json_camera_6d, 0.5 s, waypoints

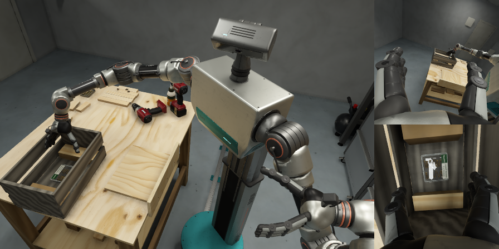R -607 111 1249, -13 92 37, -97 -19 14, 126, tips 0 -75 145, 23 74 146, 0 74 147, -23 74 147. L 186 179 608, -97 -13 20, 22 -79 57, 126, tips 0 76 145, 23 -74 147, 0 -74 147, -23 -74 147. Base. Camera 1993, 4 -76 -65
{"right": {"position": [-0.607, 0.111, 1.249], "rotation": [-0.203, 0.338, -0.919, -0.971, -0.191, 0.145], "gripper": 0.126, "thumb": [0.000, -0.075, 0.145], "index": [0.023, 0.074, 0.146], "middle": [0.000, 0.074, 0.147], "ring": [-0.023, 0.074, 0.147]}, "left": {"position": [0.186, 0.179, 0.608], "rotation": [-0.084, -0.594, -0.800, 0.225, -0.793, 0.566], "gripper": 0.126, "thumb": [0.000, 0.076, 0.145], "index": [0.023, -0.074, 0.147], "middle": [0.000, -0.074, 0.147], "ring": [-0.023, -0.074, 0.147]}, "base": [0.000, 0.000, 0.000]}

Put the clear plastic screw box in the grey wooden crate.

{"right": {"position": [-0.591, 0.005, 1.222], "rotation": [-0.167, 0.087, -0.982, -0.972, -0.181, 0.149], "gripper": 0.126, "thumb": [0.000, -0.076, 0.145], "index": [0.023, 0.074, 0.146], "middle": [0.000, 0.074, 0.147], "ring": [-0.023, 0.074, 0.147]}, "left": {"position": [0.186, 0.179, 0.608], "rotation": [-0.084, -0.594, -0.800, 0.224, -0.793, 0.566], "gripper": 0.126, "thumb": [0.000, 0.076, 0.145], "index": [0.023, -0.074, 0.147], "middle": [0.000, -0.074, 0.147], "ring": [-0.023, -0.074, 0.147]}, "base": [0.000, 0.000, 0.000]}
